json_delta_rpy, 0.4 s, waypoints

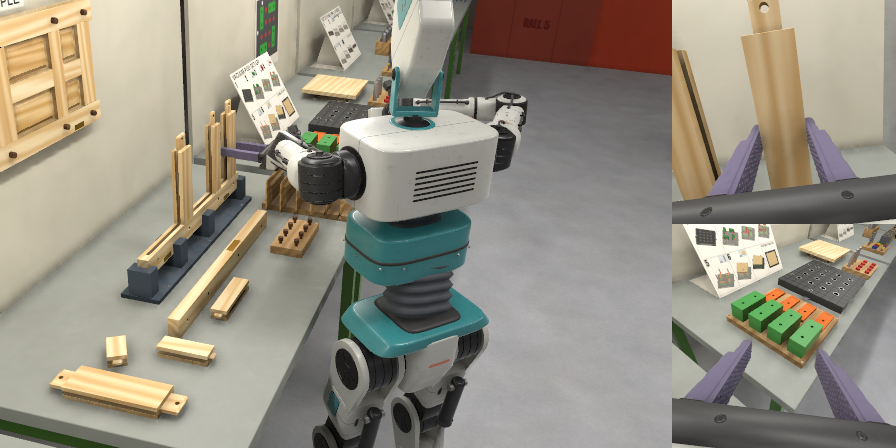R 667 -312 221, 84 -20 -50, -23 -97 0, 82. L 726 161 189, 70 71 0, 71 -70 0, 52. Base. Camera -1110 931 939, 76 -48 -45, -51 -86 6

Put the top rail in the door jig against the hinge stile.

{"right": {"position": {"x": 0.3, "y": 0.5, "z": 0.3}}, "left": {"position": {"x": 0.0, "y": 1.0, "z": -3.0}, "rotation": {"roll": 0.1, "pitch": 0.3, "yaw": 0.1}, "grip": 0.61}, "base": {"forward": -0.3, "left": 0.0, "turn_left": 0.0}}
